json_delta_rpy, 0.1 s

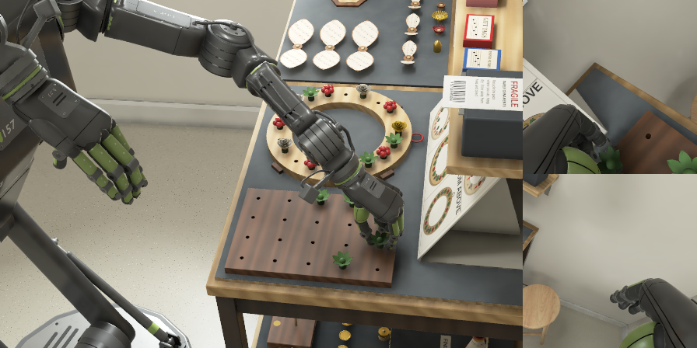R 446 -230 499, 0 0 -100, 100 0 0, 96, tips 15 -12 123, 21 106 124, 4 106 125, -13 107 122, -28 104 102. L 674 173 43, 5 0 -100, -100 2 -5, 9, tips 15 -30 125, 15 -63 126, 6 -43 74, -9 -40 66, -22 -39 60. Base. Camera 1036 -837 1217, -37 63 -68, 90 43 -9

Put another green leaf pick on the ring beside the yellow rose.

{"left": {"position": {"x": -0.3, "y": -0.1, "z": 2.9}, "grip": 0.00, "thumb": {"thumb_x": 0.0, "thumb_y": -1.0, "thumb_z": -0.3}, "index": {"index_x": 0.3, "index_y": 1.3, "index_z": -0.8}}}
